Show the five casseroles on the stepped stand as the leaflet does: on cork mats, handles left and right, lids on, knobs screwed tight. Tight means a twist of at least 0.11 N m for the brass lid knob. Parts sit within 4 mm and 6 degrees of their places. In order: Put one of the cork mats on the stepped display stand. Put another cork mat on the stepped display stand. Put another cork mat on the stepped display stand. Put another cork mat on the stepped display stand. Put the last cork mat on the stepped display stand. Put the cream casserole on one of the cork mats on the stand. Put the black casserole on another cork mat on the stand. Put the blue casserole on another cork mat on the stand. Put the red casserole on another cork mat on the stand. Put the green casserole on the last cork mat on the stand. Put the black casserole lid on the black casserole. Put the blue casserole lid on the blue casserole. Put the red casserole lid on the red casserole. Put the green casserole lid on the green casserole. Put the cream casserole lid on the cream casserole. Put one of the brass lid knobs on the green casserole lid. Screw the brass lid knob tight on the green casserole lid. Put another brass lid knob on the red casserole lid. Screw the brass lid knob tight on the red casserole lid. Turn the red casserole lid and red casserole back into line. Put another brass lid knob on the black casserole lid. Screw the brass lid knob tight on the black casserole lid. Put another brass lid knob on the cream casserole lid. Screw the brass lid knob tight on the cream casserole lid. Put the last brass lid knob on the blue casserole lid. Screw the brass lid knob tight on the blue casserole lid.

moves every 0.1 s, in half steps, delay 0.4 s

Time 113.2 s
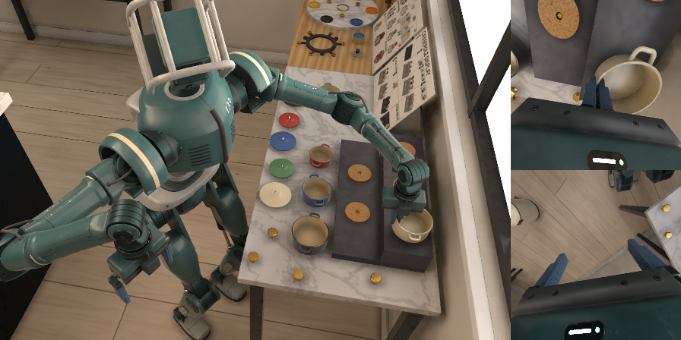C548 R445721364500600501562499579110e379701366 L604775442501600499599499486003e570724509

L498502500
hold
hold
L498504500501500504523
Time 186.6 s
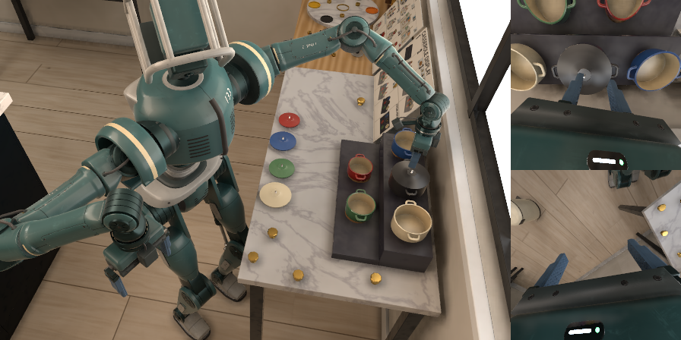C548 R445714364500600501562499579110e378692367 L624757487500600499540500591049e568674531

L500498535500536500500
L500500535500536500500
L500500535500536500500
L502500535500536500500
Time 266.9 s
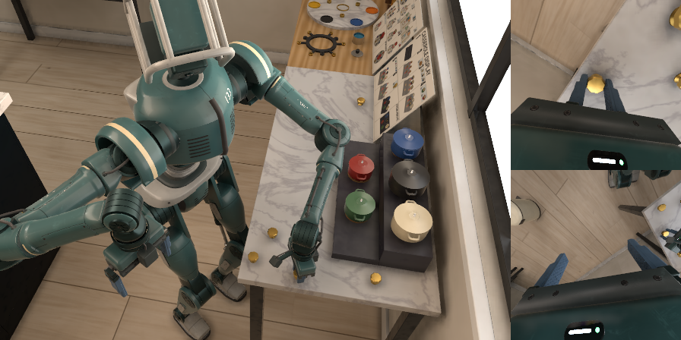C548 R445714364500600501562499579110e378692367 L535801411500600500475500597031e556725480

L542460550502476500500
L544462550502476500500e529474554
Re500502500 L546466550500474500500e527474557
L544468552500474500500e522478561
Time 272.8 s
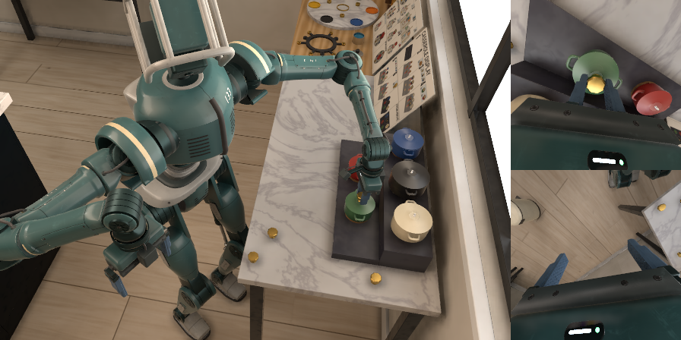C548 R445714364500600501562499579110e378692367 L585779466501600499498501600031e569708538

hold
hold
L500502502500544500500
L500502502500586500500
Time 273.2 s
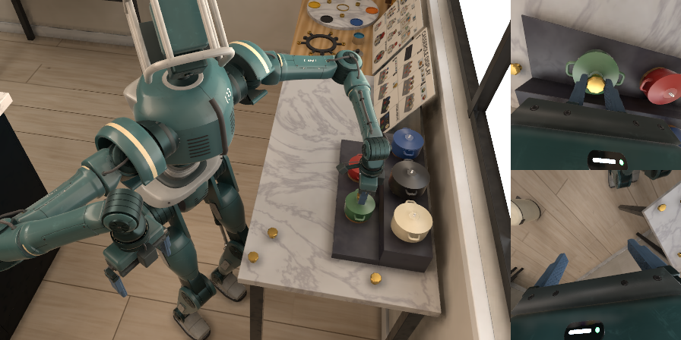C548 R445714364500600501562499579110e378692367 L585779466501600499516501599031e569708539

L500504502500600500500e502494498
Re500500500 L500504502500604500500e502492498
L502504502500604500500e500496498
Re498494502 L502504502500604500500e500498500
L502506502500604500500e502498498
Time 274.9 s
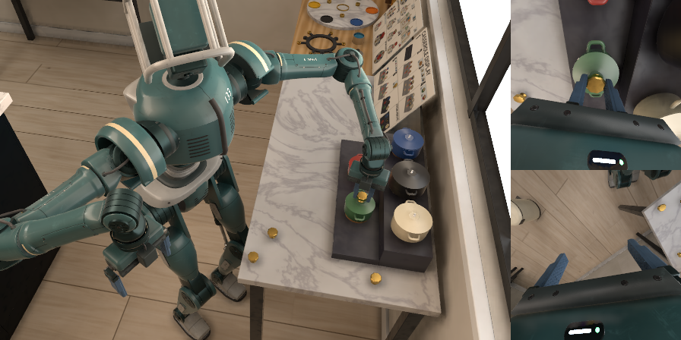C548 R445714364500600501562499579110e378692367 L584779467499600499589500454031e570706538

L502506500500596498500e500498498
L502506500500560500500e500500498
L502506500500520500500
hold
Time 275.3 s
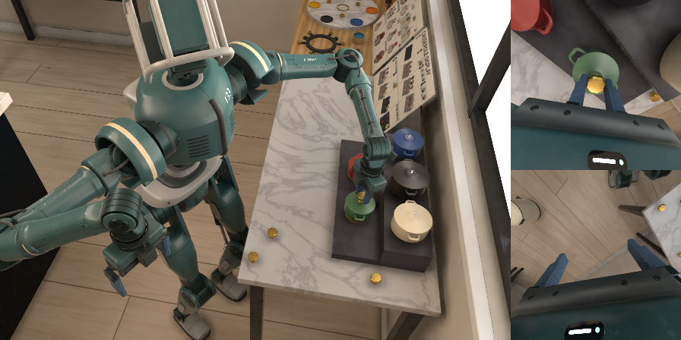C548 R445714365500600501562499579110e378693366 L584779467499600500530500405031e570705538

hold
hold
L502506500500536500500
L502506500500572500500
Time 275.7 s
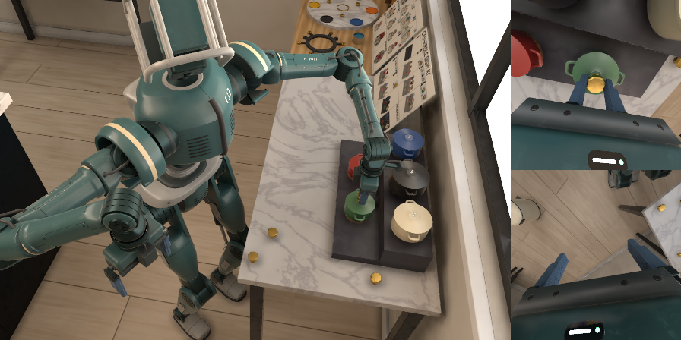C548 R445714365500600501562499579110e378692367 L584779467499600500484500401031e570705538

L502506500500584500500
L502506500500586500500
L502506500500586500500e501496496
Re500500500 L502508500500580500500e501494496
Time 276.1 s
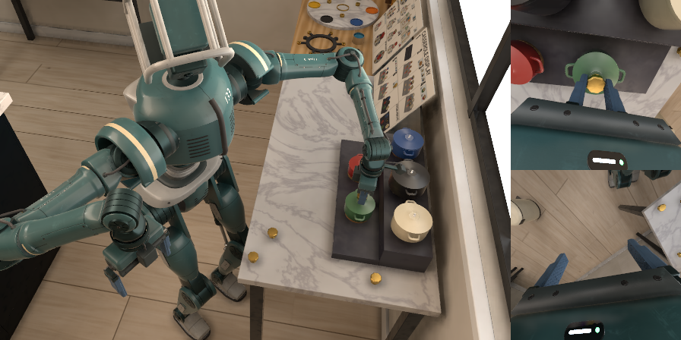C548 R445714364500600501562499579110e378692367 L585779467499600501466500406031e570705538

L502508500500548500500
L502508500500516500500
hold
hold
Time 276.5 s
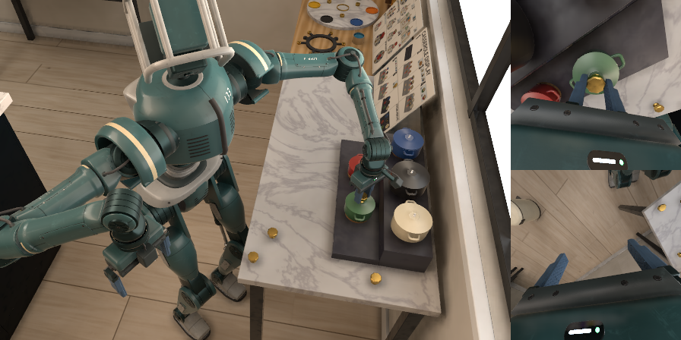C548 R445714364500600501562500579110e377691367 L585779467500600501416500446031e570704538

L502506500
L500504500
L500502500
L502498500
L500496498
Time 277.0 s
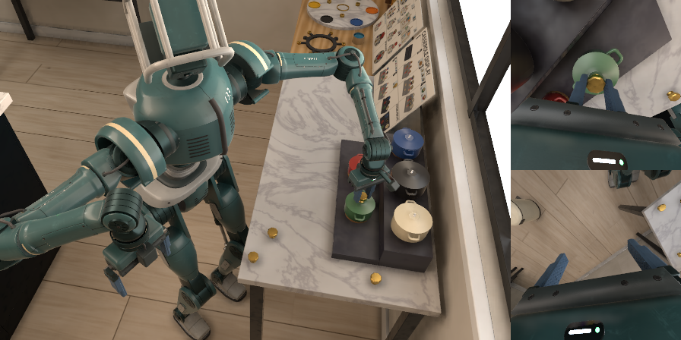C548 R445714364500600501562499579110e378692367 L585779467500600501409500458031e570704537

L500494498
hold
hold
hold
hold
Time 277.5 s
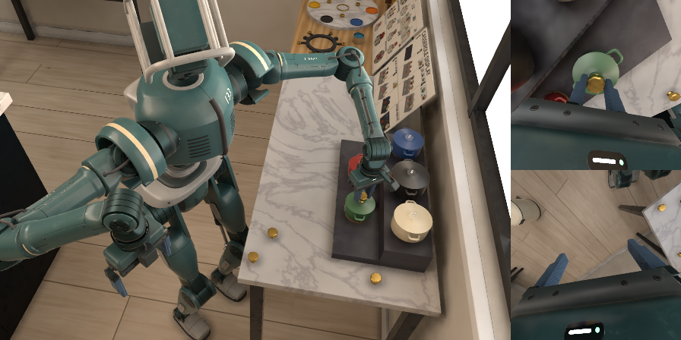C548 R445714364500600501562499579110e378692367 L585779467500600501409500458031e570704537

hold
L500500500
L500502500
L500504500
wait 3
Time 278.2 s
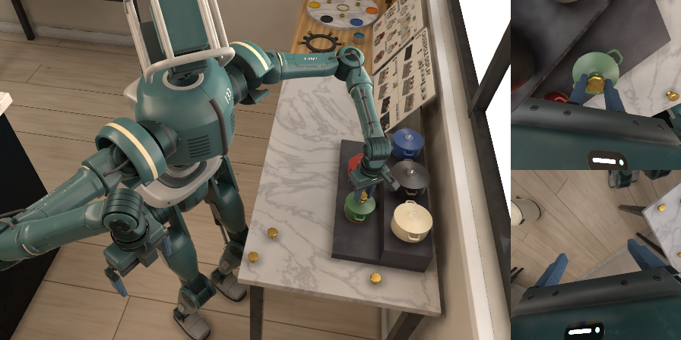C548 R445714364500600501562499579110e378692367 L585779467500600501409500458031e570704537

L500502500500500500515
hold
hold
hold
hold
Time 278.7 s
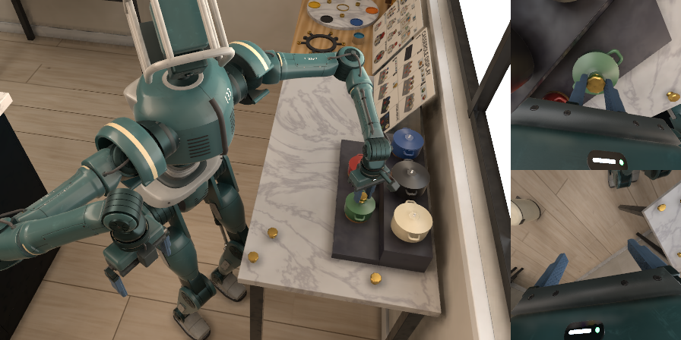C548 R445714364500600501562499579110e378692367 L585779467500600501409500458031e570704537

hold
L500500500500476500500
L500500502500436500500
L500500502500406500500
L500500502500396500500e500500500
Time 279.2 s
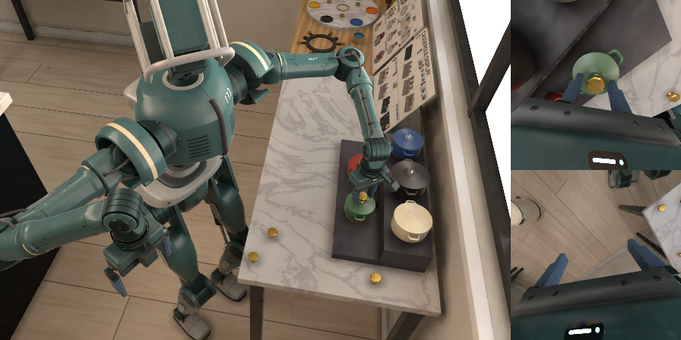C548 R445714364500600501562499579110e378692367 L585779467500600501409500458046e570704537

L500500500500396500500e500498498
Re500500500 L500500500500398500500
L500500500500398500500
L500500500500396500500
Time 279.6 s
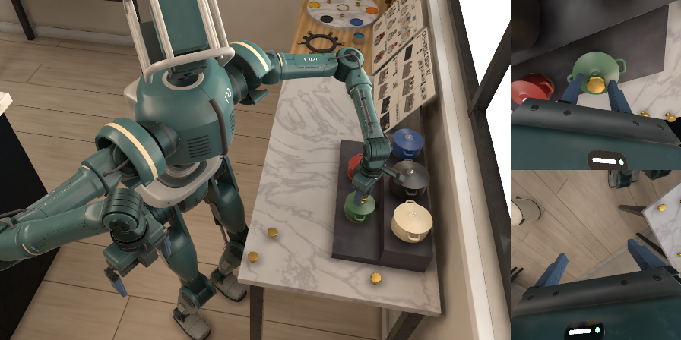C548 R445714364500600501562499579110e378692367 L585779467500600501442500418046e570705538

L500500500500396500500e500500500
L500500502500396500500e500498500
L500498500500396500500
L500500500500396500500
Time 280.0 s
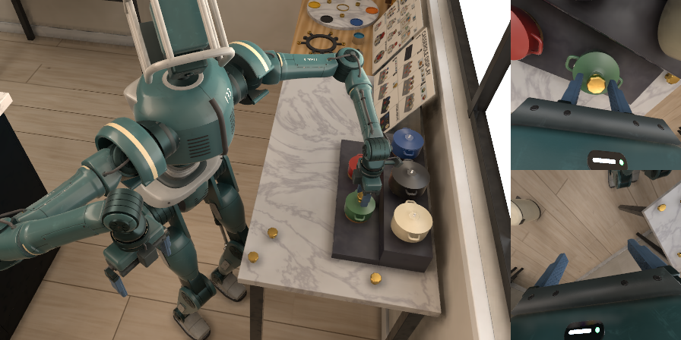C548 R445714364500600501562499579110e378692367 L584779467499600500516500401046e570705538

L500500500500396500500
L500500502500398500500e500500500
L500500500500396500500e500498500
Re502506498 L500500500500394500500
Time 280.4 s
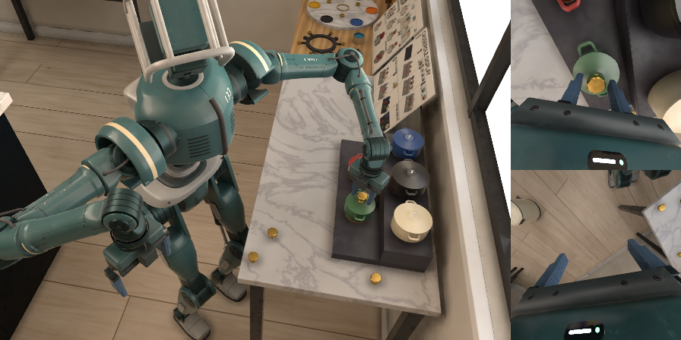C548 R445714364500600501562499579110e378692367 L584779467499600500582500442046e570706538

L500502500500396502500
L500500500500398500500e500502500
L500498500500398500500e500498500
L498498498500396500500
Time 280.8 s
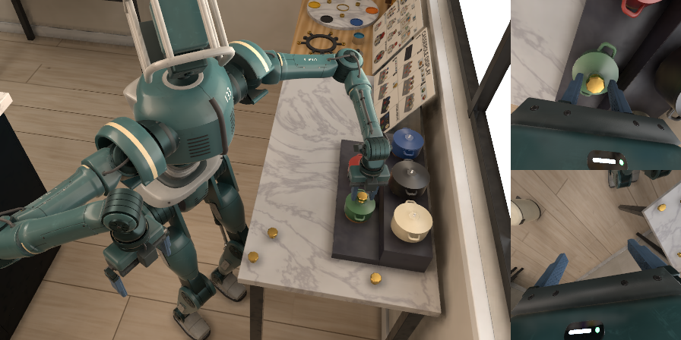C548 R445714364500600501562500579110e377691367 L584779466500600499599500517046e569706538

L500500500500396500500
L500502500500396500500
L498502500500398500500e500500500
L498500498500396500500e500498500
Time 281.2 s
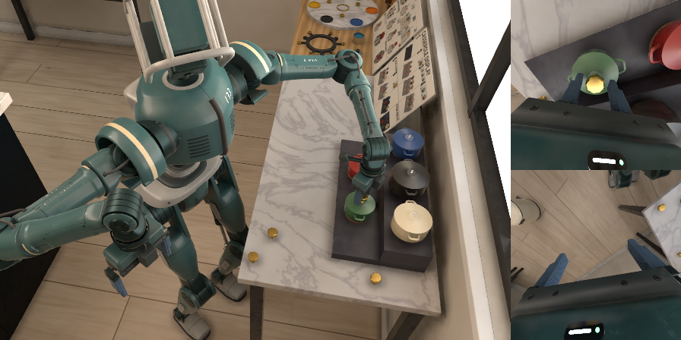C548 R445714364500600501562499579110e378692367 L585779466500600499558500581046e569707538

Re502504498 L500498498500396500500e500502500
L502500500500398500500e500504502
Re502504498 L502502500500396500500e500504502
L500500500500396500500e499504504
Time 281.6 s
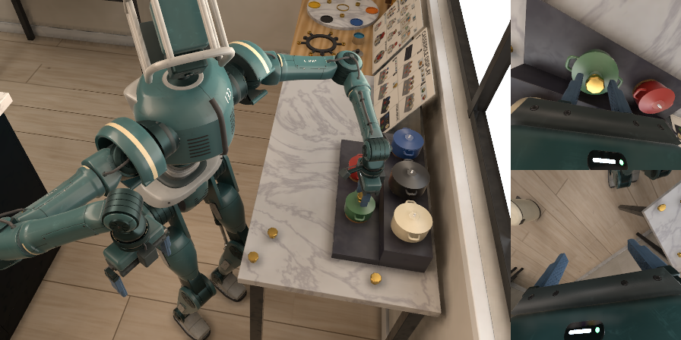C548 R445714364500600501562499579110e378692367 L585779466501600500483500599046e569708538

Re498496502 L500500502500420500500e500502502
L500500502500462500500
L500500500
hold
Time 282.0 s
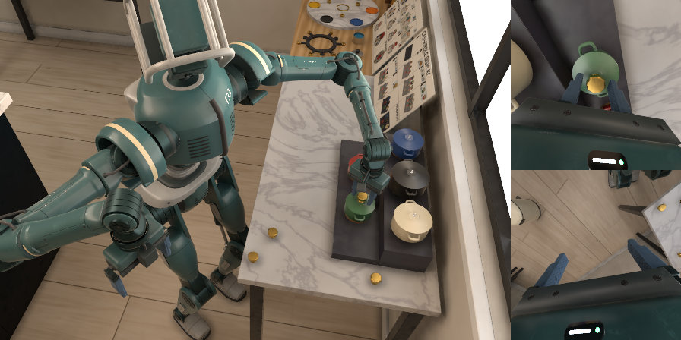C548 R445714364500600501562499579110e378693366 L586779466500600501418500558046e569709538

hold
L500500500500500500460
L500500500500500500460
L500500500500500500460
L500500500500500500464
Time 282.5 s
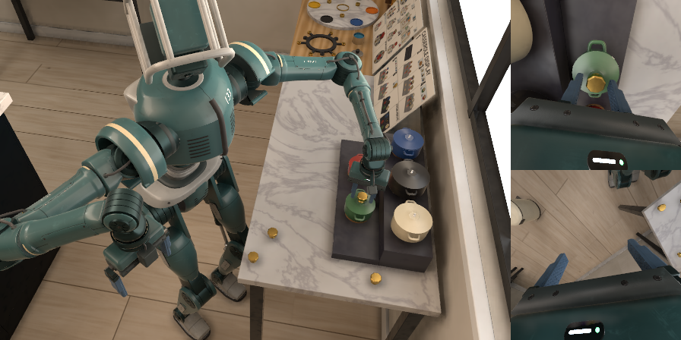C548 R445714364500600501562499579110e378692367 L586779467500600501406500534046e569709539

hold
hold
hold
hold
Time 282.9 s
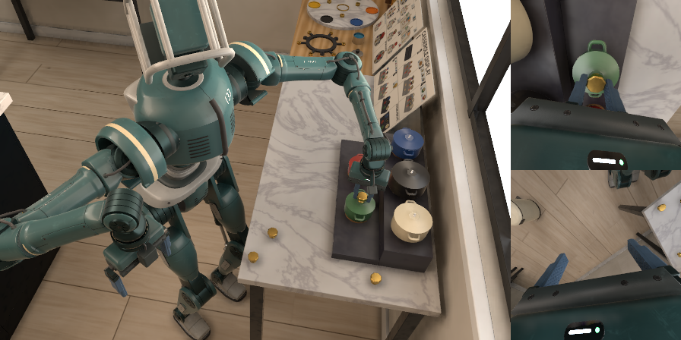C548 R445714364500600501562499579110e378692367 L586779467500600501406500534031e569709539

L500500500500544500500
L500500500500588500500
L500502500500602500500
L500502500500602500500e500494500
Re500500500 L500502500500604500500e500492500
L500504502500604500500e502494500
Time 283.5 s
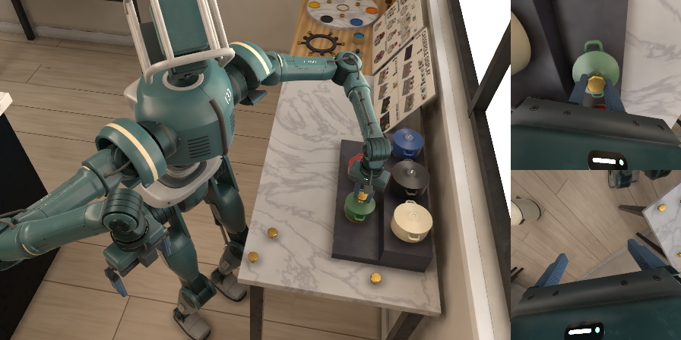C548 R445714364500600501562499579110e378692367 L586779467500600500416500555031e569709539

Re505508497 L500504502500604500500e500496502
L500504502500598500500e500498502
L500504502500562500500
hold
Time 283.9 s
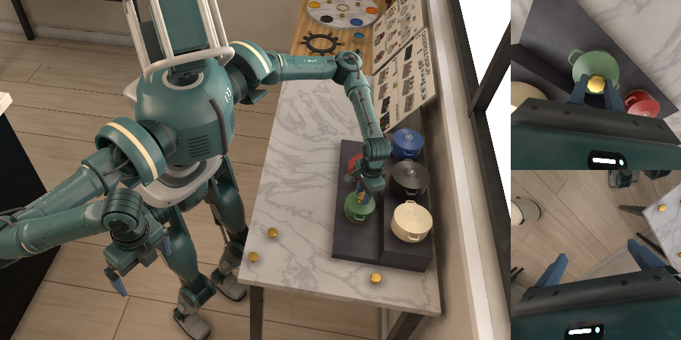C548 R445714365500600501562499579110e378691367 L585779466501600500479500598031e569708538

hold
hold
hold
L500504502500536500500
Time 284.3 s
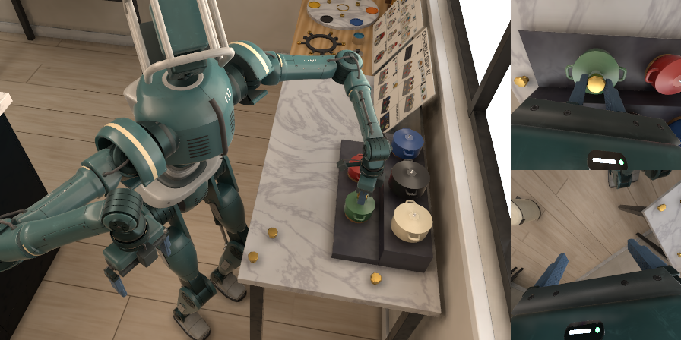C548 R445714364500600501562499579110e378693367 L585779465501600499534500594031e569708538

L500504502500572500500
L500504502500584500500
L500504502500586500500e502494498
Re498496502 L500504502500586500500
L500506502500586500500
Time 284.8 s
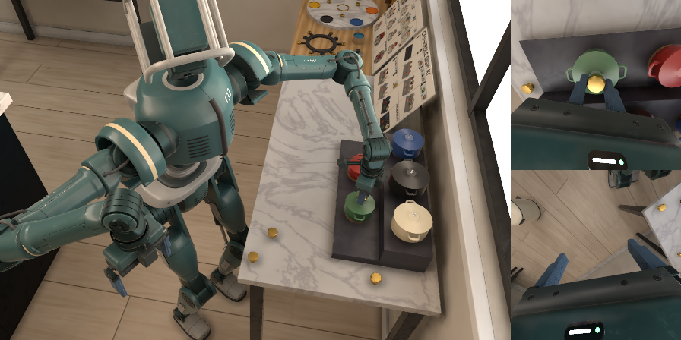C548 R445714364500600501562499579110e378693366 L585779465501600499552500586031e569708538

L500506502502586500500
L500506502502586500500
L499504504500586502500
L501504504500580502500
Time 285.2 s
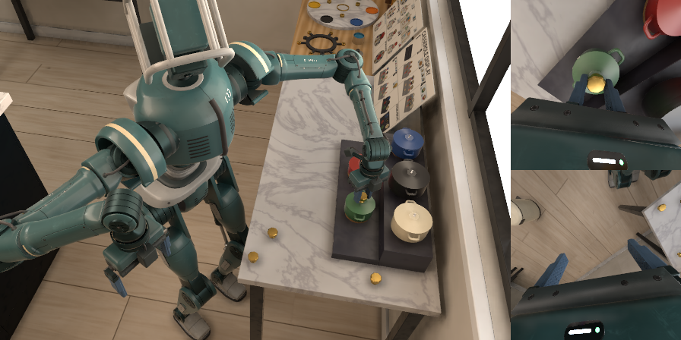C548 R445714364500600501562499579110e378693366 L584779466500600499593500537031e570706538

L501504504502550500500
L500504502502518500500
hold
hold
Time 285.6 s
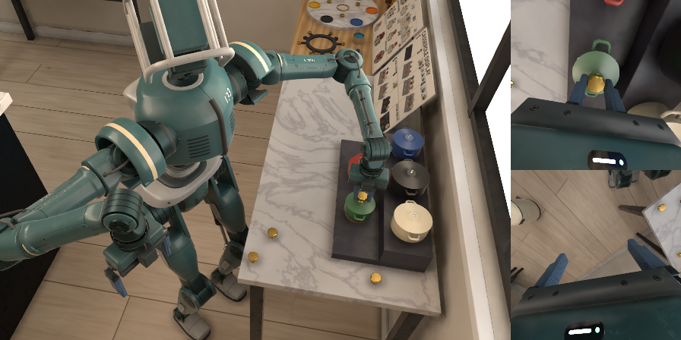C548 R445714364500600501562499579110e378692367 L584779466499600499596500474031e570706538

hold
L502504502500542500500
L502504502500584500500e500494500
Re500500500 L502504502502598500500e503492496
L502506500502598500500e503494496
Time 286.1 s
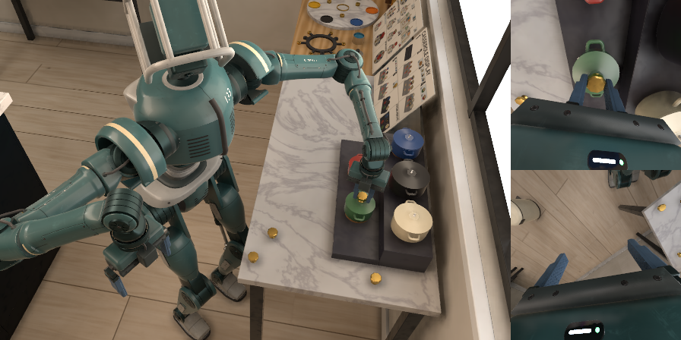C548 R445714364500600501562499579110e378692367 L584779466500600499591500459031e570707538

Re502506498 L500504500500600500500
L500504500500602500500
L500506500500600500500
L502506498500600500500
